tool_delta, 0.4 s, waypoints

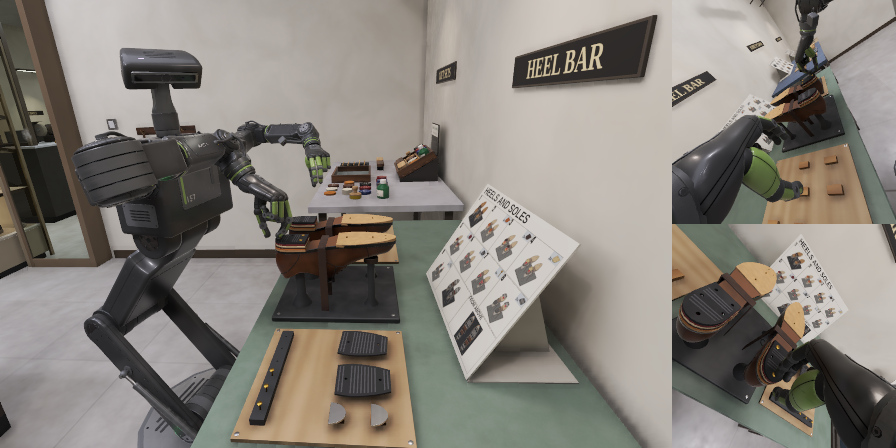R -159 279 785, -1 98 -19, 100 -1 -9, 13, tips 15 33 125, 24 60 126, 6 61 126, -10 40 66, -21 39 60. L -80 253 1207, 9 94 -33, -24 34 91, 67, tips 15 -6 124, 24 -88 126, 7 -87 126, -10 -41 66, -22 -39 59. Base. Camera 1285, -1 32 95, 100 4 0

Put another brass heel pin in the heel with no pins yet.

R454508494501499500502t500500500i500502500m500501500r500500500l500500500 L499500500500500500499t500499500i500500500m500500500r500500500l500500499 B500500500
